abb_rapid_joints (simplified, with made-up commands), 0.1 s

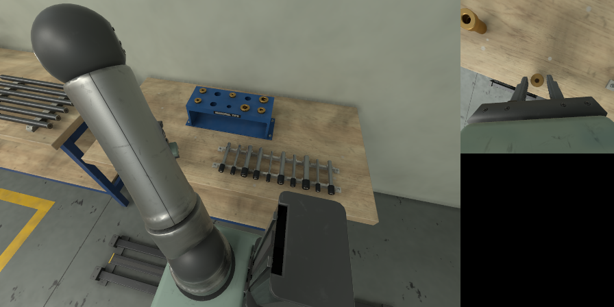R joints 39 29 -11 134 27 3 -12, 302 -322 43, 12 -24 -96, -89 -45 0, 38. Torso joints 485. Base. Camera -50 78 728, 14 -58 -80, -97 -24 0
MoveAbsJ [39.2,28.9,-10.6,134.3,27.2,2.6,-11.5], v10, fine, tool0;
g_MoveTo 38.5;
Set_torso [484.9];
Set_base [0.0,0.0,0.0];

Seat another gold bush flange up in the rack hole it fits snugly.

g_MoveTo 0.5;
